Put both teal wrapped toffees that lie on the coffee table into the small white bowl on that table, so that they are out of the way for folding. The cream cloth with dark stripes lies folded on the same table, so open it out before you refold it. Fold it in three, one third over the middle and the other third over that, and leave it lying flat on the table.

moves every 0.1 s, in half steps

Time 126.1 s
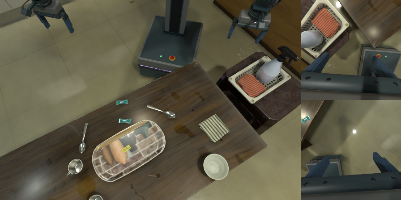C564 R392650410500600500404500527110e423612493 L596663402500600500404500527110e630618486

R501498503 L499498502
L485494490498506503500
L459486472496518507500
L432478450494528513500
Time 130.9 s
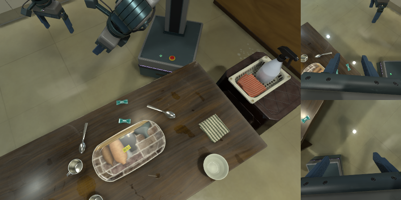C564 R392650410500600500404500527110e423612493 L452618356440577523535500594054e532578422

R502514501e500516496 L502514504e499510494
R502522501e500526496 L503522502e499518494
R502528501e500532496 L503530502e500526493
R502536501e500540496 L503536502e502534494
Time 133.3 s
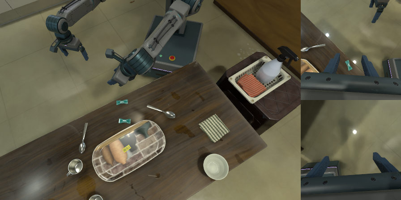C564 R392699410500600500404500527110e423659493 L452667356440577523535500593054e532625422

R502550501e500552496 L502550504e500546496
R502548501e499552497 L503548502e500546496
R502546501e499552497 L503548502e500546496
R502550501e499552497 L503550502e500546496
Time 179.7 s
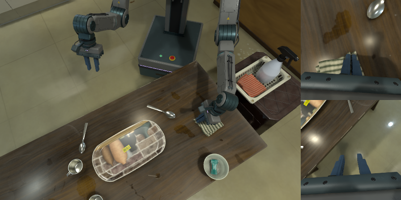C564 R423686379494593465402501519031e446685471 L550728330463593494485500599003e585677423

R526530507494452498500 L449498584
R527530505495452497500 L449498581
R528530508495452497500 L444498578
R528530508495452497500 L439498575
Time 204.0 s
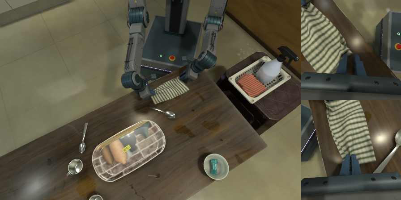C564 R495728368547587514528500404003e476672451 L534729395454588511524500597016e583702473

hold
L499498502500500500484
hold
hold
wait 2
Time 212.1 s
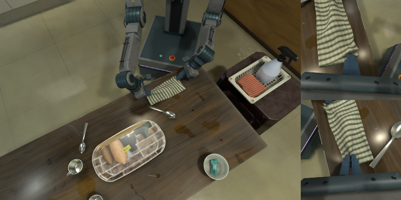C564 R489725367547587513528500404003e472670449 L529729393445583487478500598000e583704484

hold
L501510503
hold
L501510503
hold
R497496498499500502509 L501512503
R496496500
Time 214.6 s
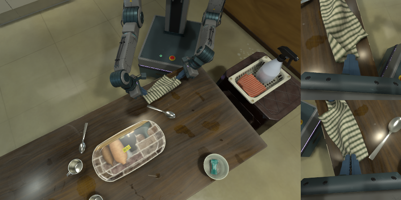C564 R484721366546588513528500404003e469669448 L529729392445582487478501598000e583704484

R492494497500500500497
R494496498
hold
R499498502500500500509
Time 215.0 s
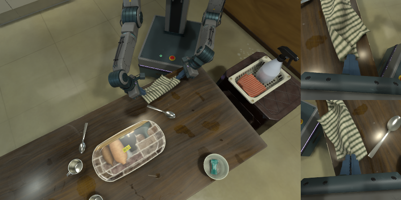C564 R482721365546588513528500404002e468668448 L529729392445582487478501598000e583704484

R500498500500500500497
hold
hold
R502500501500500500509
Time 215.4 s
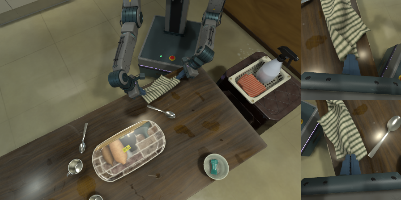C564 R482721365546588513528500404002e468668448 L529729392445582487478501598000e583704484

hold
hold
hold
hold
hold
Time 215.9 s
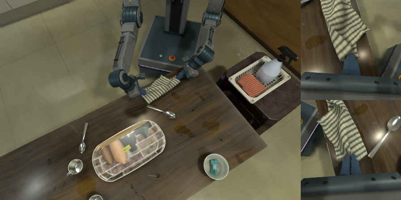C564 R483721365546588513528500404002e468668448 L529729392445582487478501598000e583704484

hold
R498500499
hold
hold
hold
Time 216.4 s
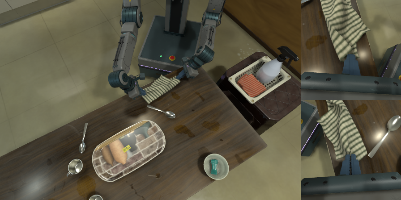C564 R482721365546588513528500404002e468668448 L529729392445582487478501598000e583704484

hold
hold
R500498500500500500490 L511492505
L521472508502500497510
L519452507501500498508
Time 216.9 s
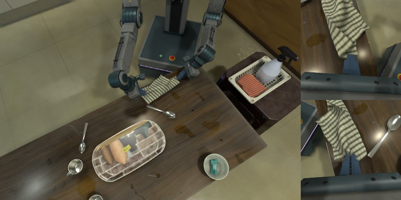C564 R482721365546588513528500404002e468668448 L531727393446583488478500598000e584704484

L506440506500500500520
L476446501501498503500
L450460497501496503521
L438472494500496504500
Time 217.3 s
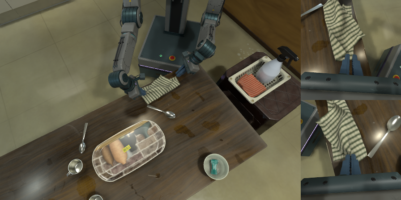C564 R482721365546588513528500404002e468668448 L526719393445582487477499597006e581704482

L440480493
L459486498501498503500
hold
hold
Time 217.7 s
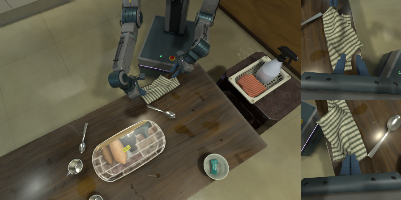C564 R482721365546588513528500404002e468668448 L520717392444582487476499597030e572703482

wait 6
R501496503
hold
hold
hold
L477508509491510506505
L452518519483520513510
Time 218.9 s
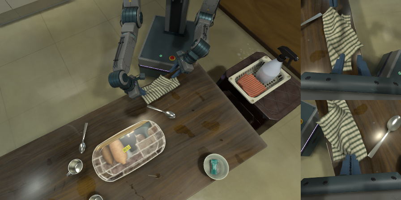C564 R482721365546588513528500404002e468668448 L519717392443581487477500597030e572703482

L433526527474528519500
L431528527474530519511
L446530522479522515500
L463534514487514509500
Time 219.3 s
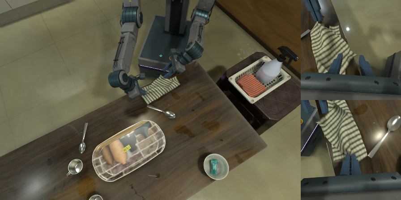C564 R482721365546588513528500404002e468668448 L509722396434574486491511599041e566703490

L480538506
L487536501
L493526500
hold
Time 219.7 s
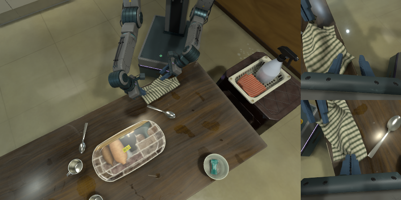C564 R482721365546588513528500404002e468668448 L505729397432572486495514599041e565702492

hold
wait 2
L500500500
L500500500499500502493
L501500498502500501500
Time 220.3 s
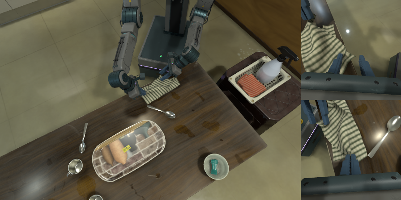C564 R482721365546588513528500404002e468668448 L505730397431571486494514599041e565702492

L501498498504500500486
L501498498
R499498502 L501498498507500500492
L502498497
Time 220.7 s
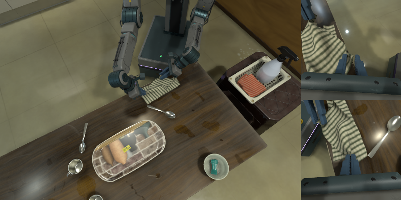C564 R482721365546588513528500404002e468668448 L505729396431571487494512599019e566702490

L502500497507500500494
L500500496507500500500
L501500498507500500496
L500500496
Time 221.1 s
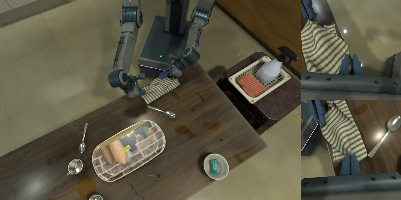C564 R482721365546588513528500404002e468668448 L505729396431571490494508600008e566702488

L500500496506500499495
L499500497506500499500
L501500498507500500500
hold
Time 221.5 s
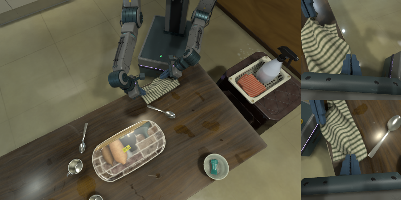C564 R482721365546588513528500404002e468668448 L505729395431572493494505600002e567702486

hold
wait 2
L500498500
L500494500
L500492500
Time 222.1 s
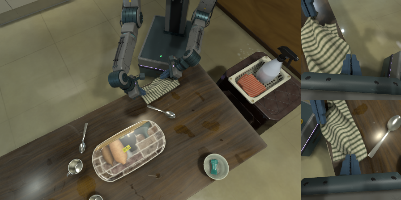C564 R482721365546588513528500404002e468668448 L505729395431572494494503600002e567702485

L500490500
L501488503
L501488503
hold
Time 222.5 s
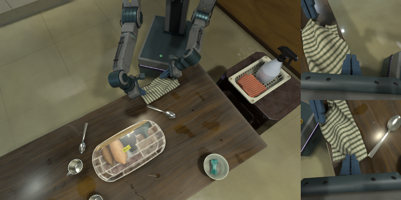C564 R482721365546588513528500404002e468669448 L505727395431572493494504600002e567702485

hold
hold
R503472499500506493500 L508464495500502500500
R507446497502514485500 L515430491502504501500
R509422494502520478500 L522396483502506501500
